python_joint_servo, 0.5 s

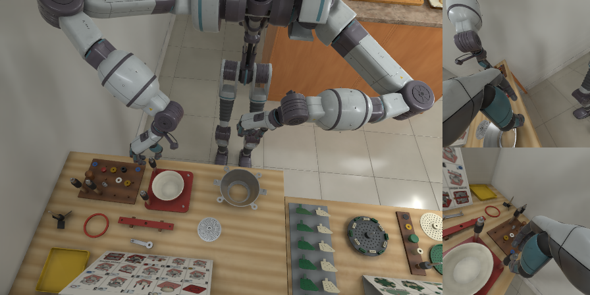R joints -49 128 33 126 61 -83 148, 535 -368 166, 0 1 -100, 31 -95 -1, 34, tips 20 31 153, 34 85 154, 9 85 154. L joints 76 52 -75 133 85 -60 -15, 414 24 226, -2 -2 -100, 2 100 -2, 23, tips 21 -28 153, 22 -88 154, 9 -54 93. Torso joints 545. Base. Camera 995 -63 1113, -50 -2 -87, -10 99 3
right.servo_j([-0.863, 2.227, 0.582, 2.204, 1.066, -1.444, 2.589])
right.gripper.move(0.034)
right.move_thumb(0.020, 0.031, 0.153)
right.move_index(0.034, 0.085, 0.154)
right.move_middle(0.009, 0.085, 0.154)
left.servo_j([1.334, 0.905, -1.308, 2.321, 1.485, -1.041, -0.260])
left.gripper.move(0.023)
left.move_thumb(0.021, -0.028, 0.153)
left.move_index(0.022, -0.088, 0.154)
left.move_middle(0.009, -0.054, 0.093)
torso.move(0.545)
base.move(0.000, 0.000, 0.000)

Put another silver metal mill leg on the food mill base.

right.servo_j([-0.690, 2.059, 0.478, 2.121, 0.954, -1.280, 2.139])
right.gripper.move(0.035)
right.move_thumb(0.021, 0.030, 0.153)
right.move_index(0.033, 0.085, 0.154)
right.move_middle(0.010, 0.085, 0.154)
left.servo_j([1.334, 0.905, -1.308, 2.322, 1.484, -1.042, -0.259])
left.move_index(0.022, -0.089, 0.154)
